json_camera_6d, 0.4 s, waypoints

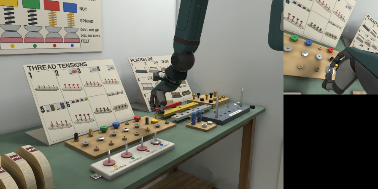R 53 74 941, -12 99 12, -36 -15 92, 10, tips 17 28 106, 18 64 108, 6 43 68. Camera 341, 0 -98 -20
{"arm": {"position": [0.053, 0.074, 0.941], "rotation": [-0.926, -0.068, -0.371, -0.357, -0.154, 0.921], "gripper": 0.010, "thumb": [0.017, 0.028, 0.106], "index": [0.018, 0.064, 0.108], "middle": [0.006, 0.043, 0.068]}}

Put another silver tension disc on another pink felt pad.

{"arm": {"position": [0.015, 0.097, 0.830], "rotation": [-0.843, -0.036, -0.537, -0.526, -0.152, 0.837], "gripper": 0.008, "thumb": [0.018, 0.030, 0.105], "index": [0.019, 0.061, 0.107], "middle": [0.006, 0.043, 0.068]}}
